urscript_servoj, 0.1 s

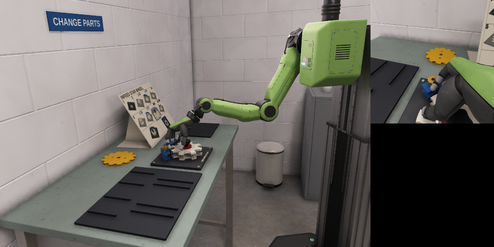R joints 26 -9 80 -59 35, 667 -44 71, 21 48 -85, 91 -40 0, 23, tips 15 19 124, 15 71 125, 7 44 74, -10 40 66. Torso joints 785. Base. Camera 717 1096 512, -8 -95 -29, -99 10 -5
servoj([0.4551, -0.1504, 1.3879, -1.0321, 0.6144])
rq_move(194)
set_thumb([0.015, 0.019, 0.124])
set_index([0.015, 0.071, 0.125])
set_middle([0.007, 0.044, 0.074])
set_ring([-0.010, 0.040, 0.066])
set_torso([0.785])
set_base([0.000, 0.000, 0.0000])

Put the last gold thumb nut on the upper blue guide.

servoj([0.5021, -0.1666, 1.2907, -0.9727, 0.6316])
rq_move(190)
set_thumb([0.015, 0.020, 0.124])
set_index([0.015, 0.075, 0.126])
set_base([0.000, 0.000, 0.0006])
